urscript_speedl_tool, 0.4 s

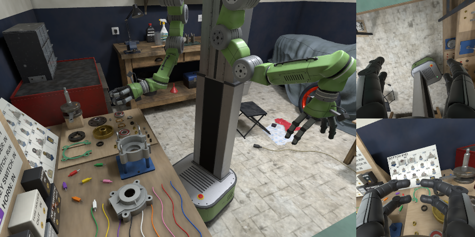R -311 409 839, -87 16 -46, -42 22 88, 17, tips 18 -17 131, 18 16 130, -18 16 130, -18 -16 130. L 471 441 595, 0 100 0, -98 0 -20, 126, tips 18 74 147, 18 -74 147, -18 -74 147, -18 74 147. Base. Camera 645, 0 52 85, 100 1 0

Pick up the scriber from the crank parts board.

speedl(in_tool([-0.044, 0.232, -0.011, -1.19, 0.12, 2.28]), a=5) # right
rq_move(220) # right
set_thumb([0.000, 0.000, 0.000]) # right
set_index([0.000, 0.000, 0.000]) # right
set_middle([0.000, 0.000, 0.000]) # right
set_ring([0.000, 0.000, 0.000]) # right
speedl(in_tool([0.000, 0.000, 0.000, 0.00, 0.00, 0.00]), a=5) # left
rq_move(0) # left
set_thumb([0.000, 0.000, 0.000]) # left
set_index([0.000, 0.000, 0.000]) # left
set_middle([0.000, 0.000, 0.000]) # left
set_ring([0.000, 0.000, 0.000]) # left
set_base([0.000, 0.000, 0.000])
